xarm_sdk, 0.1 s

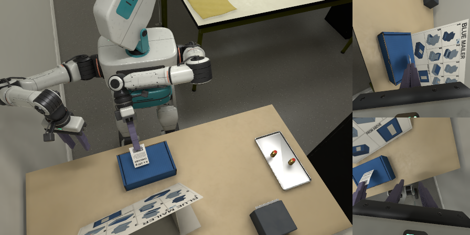R 413 -270 184, 6 7 -100, -35 -93 -9, 51. L 436 -61 148, 70 11 -71, 70 10 71, 0. Base. Camera 913 -9 1057, -54 12 -84, 19 98 2
right.set_servo_cartesian([412.8, -270.2, 183.9, -175.1, -2.0, -20.5])
right.set_gripper_position(335)
left.set_servo_cartesian([436.2, -61.2, 148.3, 134.8, -0.2, 98.5])
left.set_gripper_position(2)
base.move(0.0, 0.0, 0.0)

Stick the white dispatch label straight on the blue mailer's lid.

right.set_servo_cartesian([413.0, -270.0, 183.7, -175.0, -2.0, -20.5])
left.set_servo_cartesian([435.9, -61.5, 143.2, 134.9, 0.0, 98.3])
left.set_gripper_position(5)
base.move(0.0, 0.1, 0.0)
